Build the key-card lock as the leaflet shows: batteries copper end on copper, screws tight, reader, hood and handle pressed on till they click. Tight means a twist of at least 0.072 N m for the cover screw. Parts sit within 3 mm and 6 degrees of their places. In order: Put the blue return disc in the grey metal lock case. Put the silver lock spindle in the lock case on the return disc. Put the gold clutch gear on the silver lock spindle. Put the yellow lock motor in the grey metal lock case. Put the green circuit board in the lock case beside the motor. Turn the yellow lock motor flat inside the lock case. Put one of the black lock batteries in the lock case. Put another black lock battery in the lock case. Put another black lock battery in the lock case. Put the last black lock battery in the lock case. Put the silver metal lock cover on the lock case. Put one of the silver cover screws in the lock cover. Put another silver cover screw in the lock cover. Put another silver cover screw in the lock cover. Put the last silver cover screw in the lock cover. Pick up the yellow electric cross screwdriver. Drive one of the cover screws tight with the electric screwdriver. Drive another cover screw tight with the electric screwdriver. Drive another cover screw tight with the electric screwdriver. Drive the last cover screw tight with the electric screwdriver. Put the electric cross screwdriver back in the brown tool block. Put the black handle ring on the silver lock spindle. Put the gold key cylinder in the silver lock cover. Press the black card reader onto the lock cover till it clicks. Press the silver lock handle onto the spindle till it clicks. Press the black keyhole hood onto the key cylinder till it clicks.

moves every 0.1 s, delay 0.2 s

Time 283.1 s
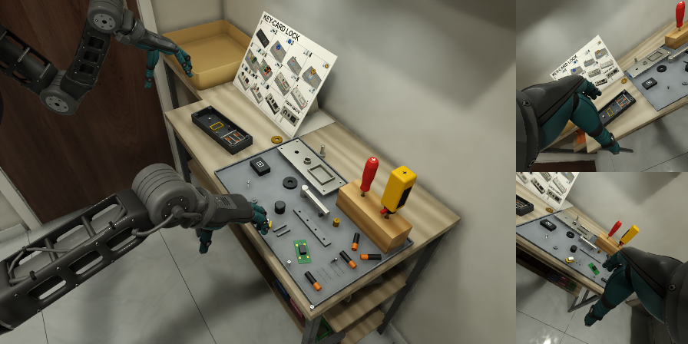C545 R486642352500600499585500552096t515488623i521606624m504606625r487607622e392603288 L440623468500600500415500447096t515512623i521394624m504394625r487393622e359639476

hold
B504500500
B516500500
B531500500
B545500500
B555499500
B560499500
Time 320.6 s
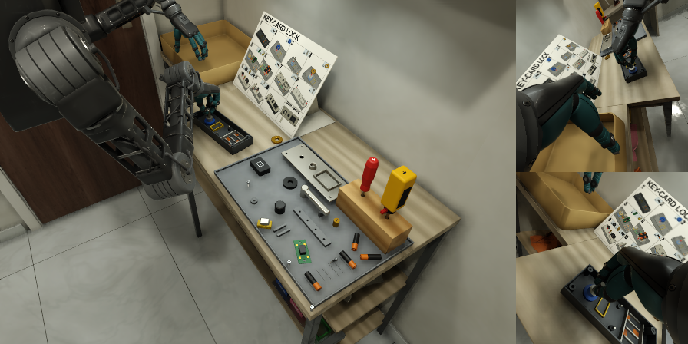C545 R457680508502600502558497582003t516537624i524555625m506554625r490543556e447647397 L435655568501600500416501555096t515512623i521394624m504394625r487393622e339630546

hold
hold
R501491500t500501500i500502500m500502500r500499502
R502475499i500502500m500502500r500499505
R512470495500501500500t499501500r500499506
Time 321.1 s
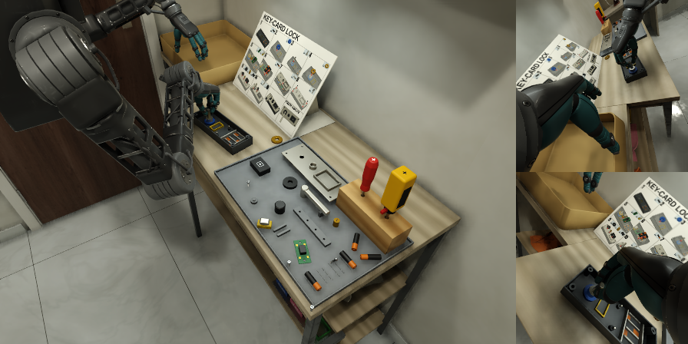C545 R458679508502600502558497582009t516533624i524558626m506558625r490542556e447647397 L435655568501600500416501555096t515512623i521394624m504394625r487393622e339630546

R528479488499502500500r500499506e517494494
R541491481499503500500r500499505e520493486
R548497478499504501500
R549502478499504501500
R549506478499504501500t500499501r500500501
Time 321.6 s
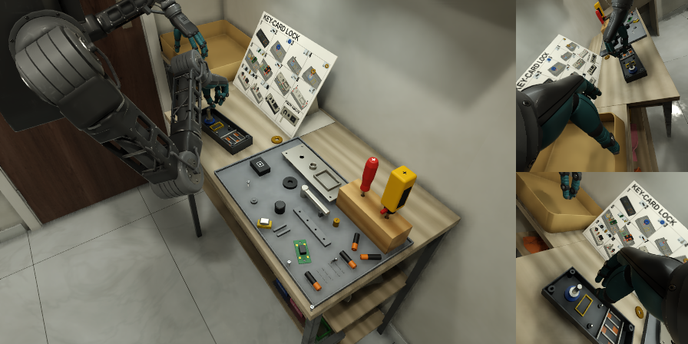C545 R473670501502600501561498579010t515534624i524559626m506559625r490540565e455644393 L435655568501600500416501555096t515512623i521394624m504394625r487393622e339630546

R549509478499504500500
R549511478499504500500m500501500
R548514478499503501500
R548517478500504501500
R543517480500504500500
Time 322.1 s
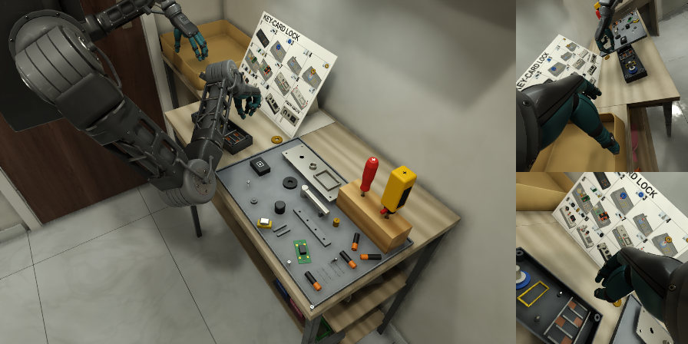C545 R498675489500600499566501575011t515533625i524559626m506560625r490540566e462640384 L435655568501600500416501555096t515512623i521394624m504394625r487393622e339630546

R534515484
R523511489499501500500
R514506494500501500500
R507503497500501500500
hold
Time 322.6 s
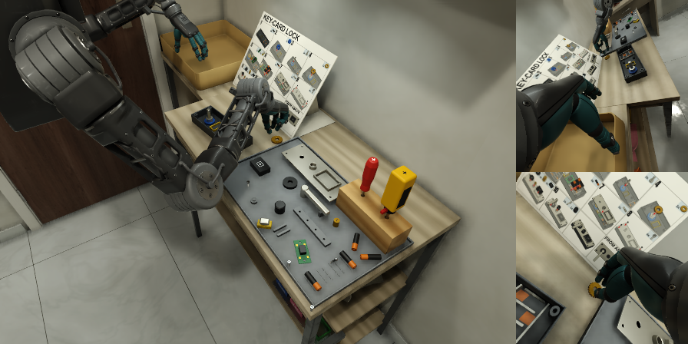C545 R514681482499600499569501572011t515533625i524559626m506560625r490540566e465638380 L435655568501600500416501555096t515512623i521394624m504394625r487393622e339630546

hold
R500500500
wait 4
Rt500499500i500503501m500499500
Rt500490502i499514503m499494496
Rt500474502i498529502m499482476
Rt500462499i495537498m500483459
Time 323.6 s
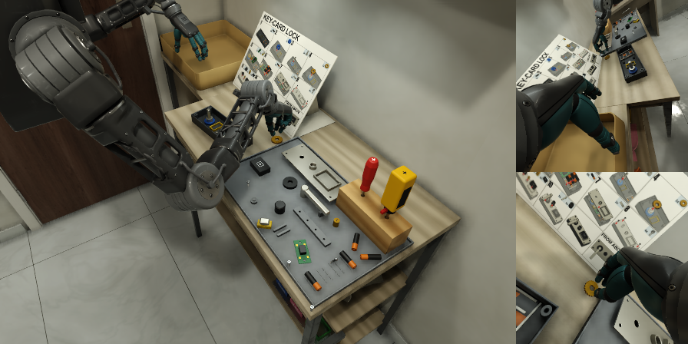C545 R515682481500600499570501572016t515531625i524565627m506558624r490540566e465638380 L435655568501600500416501555096t515512623i521394624m504394625r487393622e339630546

Rt500466496i495531495m501494460
Ri494517496m501500477
Ri496506498
Rm500500496
Ri499500500m500501498
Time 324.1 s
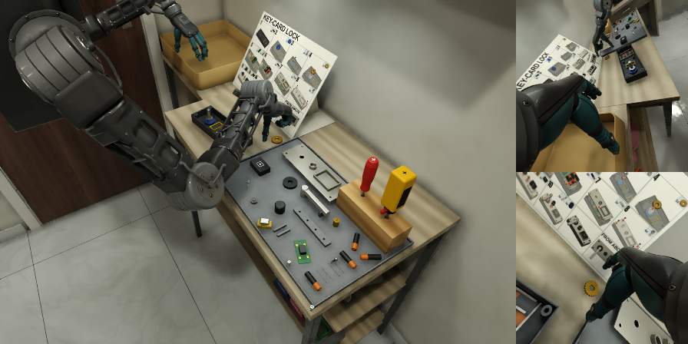C545 R515682481500600499570501572070t515489623i516606624m506543577r490540566e465638380 L435655568501600500416501555096t515512623i521394624m504394625r487393622e339630546

R500495501500504500500t500515501i499489501
R501485501500512500500t500517499i499489502e500501506
R501480502500517500500t501515496i500487499
R501483503500519500500t500510490i500488491
R501490502500519500500t501511485i500488486
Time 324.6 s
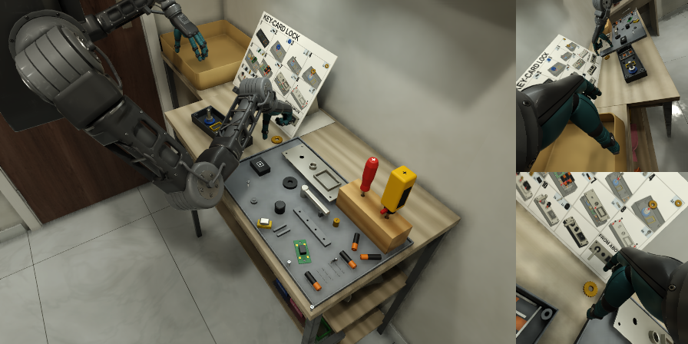C545 R515678481499600499577501564051t515503623i515595625m506543575r490540566e465638382 L435655568501600500416501555096t515512623i521394624m504394625r487393622e339630546

R501495502500519499500t500505491i501489485
R502499502500519499500t500505492i500497492
R501501502500519500500i501497496
R501506502500519500500t500502499i500500501m500500499
R501514502500518499500t500501499i500498499e495501515
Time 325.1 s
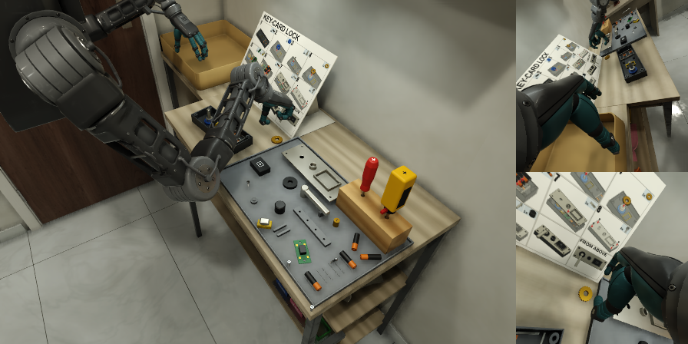C545 R516674482499600499594501534030t516516608i516578609m506543575r490540566e461641391 L435655568501600500416501555096t515512623i521394624m504394625r487393622e339630546

R500519502500516500500t500503499e501498511
R501519501500513500500t500500499e503497508
R501514501500509500500m500500501e501499507
R500509500500505500500
R500504500500503500500
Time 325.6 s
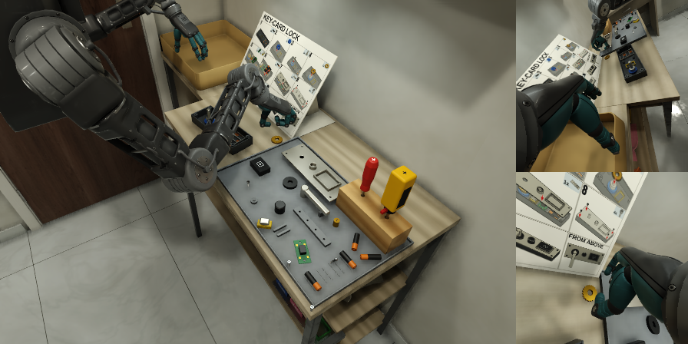C545 R516682483499600500600501505027t516518606i516576607m506543574r490540566e460641397 L435655568501600500416501555096t515512623i521394624m504394625r487393622e339630546

hold
hold
R500500500
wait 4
R499513500
R499526500
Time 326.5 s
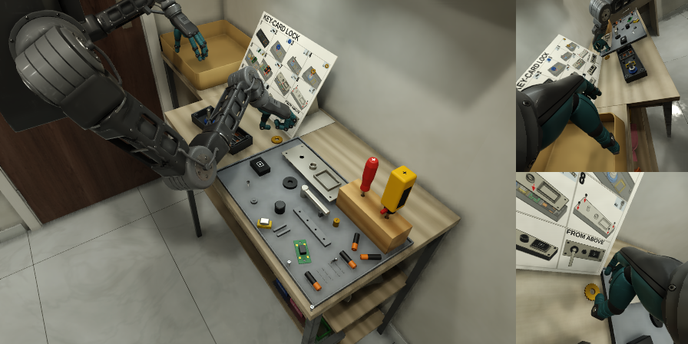C545 R516684483499600500600501501027t516517606i516576607m506543575r490540566e459641397 L435655568501600500416501555096t515512623i521394624m504394625r487393622e339630546

R498528500
R499522500
R500513500
R500506500
hold
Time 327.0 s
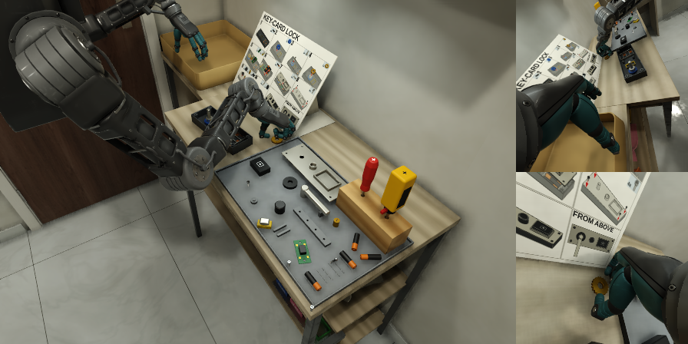C545 R516695483499600499600501501027t516517606i516576607m506543575r490540566e457642398 L435655568501600500416501555096t515512623i521394624m504394625r487393622e339630546

hold
Rt501505500i501495500
hold
Ri501495500
Rt500502500i500495500
